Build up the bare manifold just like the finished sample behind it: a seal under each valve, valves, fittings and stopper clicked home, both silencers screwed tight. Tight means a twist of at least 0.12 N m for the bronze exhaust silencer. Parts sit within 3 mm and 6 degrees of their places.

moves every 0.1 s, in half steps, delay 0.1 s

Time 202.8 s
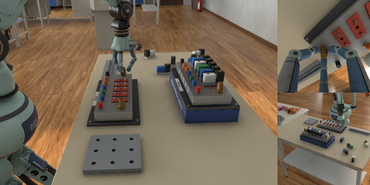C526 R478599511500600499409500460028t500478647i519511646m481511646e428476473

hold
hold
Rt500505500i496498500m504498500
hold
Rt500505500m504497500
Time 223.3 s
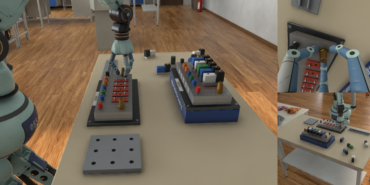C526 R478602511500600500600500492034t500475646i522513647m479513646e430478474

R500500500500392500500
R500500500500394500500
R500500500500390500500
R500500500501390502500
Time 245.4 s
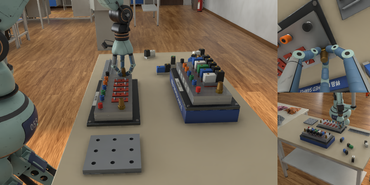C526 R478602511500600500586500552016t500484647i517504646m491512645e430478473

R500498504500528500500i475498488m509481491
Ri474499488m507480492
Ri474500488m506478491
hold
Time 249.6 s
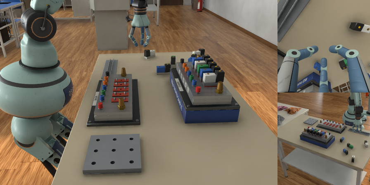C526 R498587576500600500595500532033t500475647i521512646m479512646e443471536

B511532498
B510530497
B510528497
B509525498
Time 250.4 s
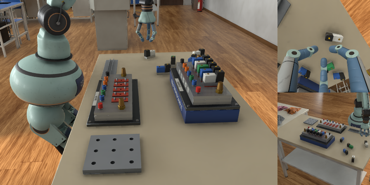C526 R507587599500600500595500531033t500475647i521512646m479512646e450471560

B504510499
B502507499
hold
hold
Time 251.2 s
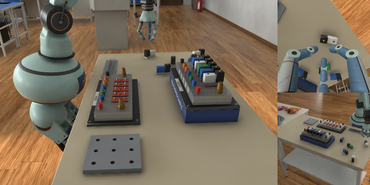C526 R508587603500600500595500530033t500475647i521512646m479512646e452471564

hold
R528502499t500498500i503502500m497501500
R559504502500496500500t500491500i509505500m491505500
R583508503499474498500t500491500i508505500
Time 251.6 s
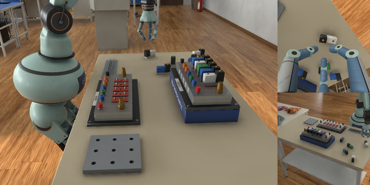C526 R511587604500600500595500530033t500475647i521512646m479512646e453472565

R598508503500450494500
R607508502498430490500
R609508503497414488500
R610508505495408487500
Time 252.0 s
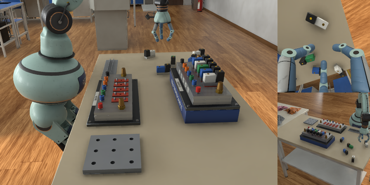C526 R531589604503600500579497561051t500466647i529517646m471517646e464482568

R611508502492406486500
R611510502490406487500
R611510502490408487500
R607514504488416487500
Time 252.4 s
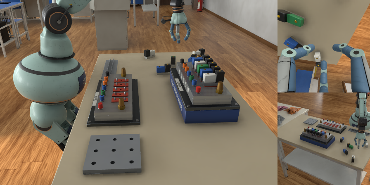C526 R556590605512599500520498598052t500466647i529517646m470517646e475496570

R598518503488430487500
R574526502494456490500
R548530502498482494500
R522520502
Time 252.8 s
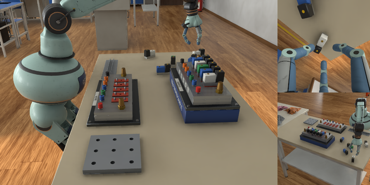C526 R577595605519598501470505595052t500466647i529517646m470517646e486516572

R507508501
R501500502
hold
R500502500
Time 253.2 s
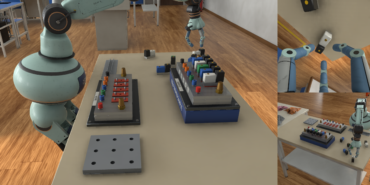C526 R579597605520598501468506595052t500466647i529517646m470517646e488522573

R500514500
R499528498
R497540499498498501500
R498544501
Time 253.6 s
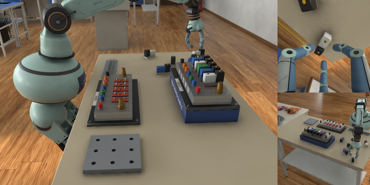C526 R579600605520598501468506595052t500466647i529517646m470517646e488523573

R500540500500500500500
R500530500
R500516500
hold
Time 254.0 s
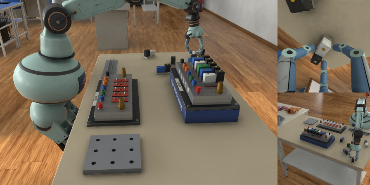C526 R579609605520598500468506594052t500466647i529517646m470517646e489526573

hold
Rt500506500i495497500m504497500
Rt500512500i490494500m510494500
Rt500512500i490494500
Ri491494500m510494500
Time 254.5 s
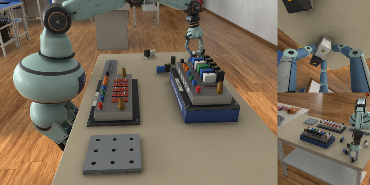C526 R579609605520598500468506594043t500471647i525515647m474515646e489527574

Rt500504498i494496497m505497498
Rt500515492i482489489m517490490
Rt500526485i472482479m527483480
Rt500528484i473482479m527482479
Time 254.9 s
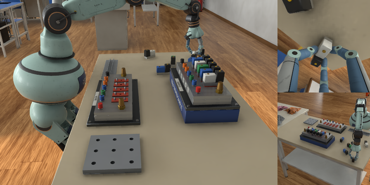C526 R579609605520598500468506594027t500476647i516511645m483512645e489527574

Rt500530484i477481481m522482482
Ri483482485m517483485
Rt500529484
Rm518482485
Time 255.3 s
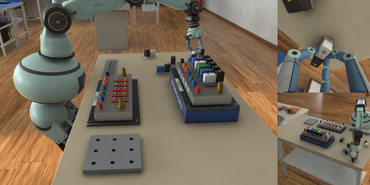C526 R579609605520598500468506594016t500477646i505511640m494511640e489527574

R500496500
R500480500
R497460497
R488438487i482481483
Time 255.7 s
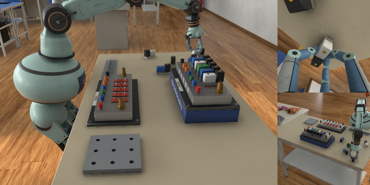C526 R579608605520598500468506594016t500478646i505512641m494511641e489526573

R477424475500502500500
R455432454500504500500
R435454436500506500500
R423474423500506500500
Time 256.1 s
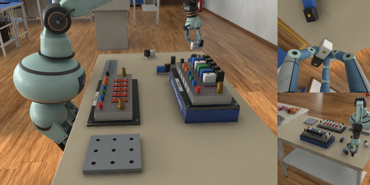C526 R574594600520598500469506595016t500478646i505511641m494511641e483508569

R421488422499504503500
R422496422499506503500m517481483
R422498422
R422500420500506500500
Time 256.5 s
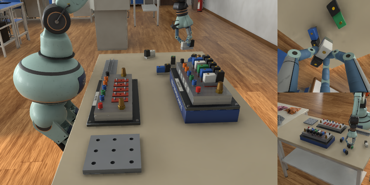C526 R557590583520598500473506596016t500478646i505511641m494511641e472487560

R420500420500506500500
R422498422499506503500
R422498420499506503500
R425500416498506501500
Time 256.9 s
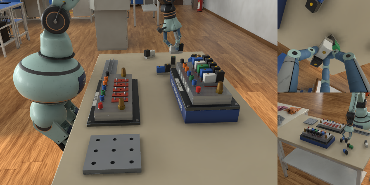C526 R540590565521598499477506597016t500478646i505511641m494511641e460475551

R428500415498506501500
R434498413498506501500
R437498409500506500500
R442500407501506502500
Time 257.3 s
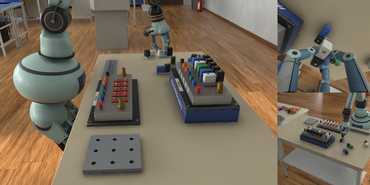C526 R524590546521598498482506598016t500478646i505511641m494511641e450467544

R447500403499506503500
R453498400498506501500
R456498397498506501500
R464500396498506501500
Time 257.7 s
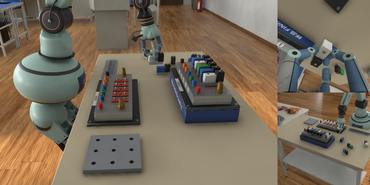C526 R512590525521598497486506599016t500478646i505511641m494511641e443464538

R468500394498506501500
R471500393499506498500
R472500390499506498500
R475500391498506501500
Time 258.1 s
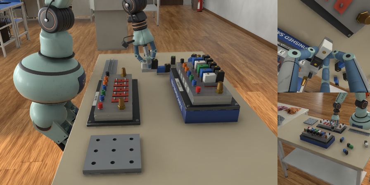C526 R505590502522598497490505599016t500478646i505511641m494511641e441464531

R476500393498506501500
R475500391
R476500393498506501500
R476500400
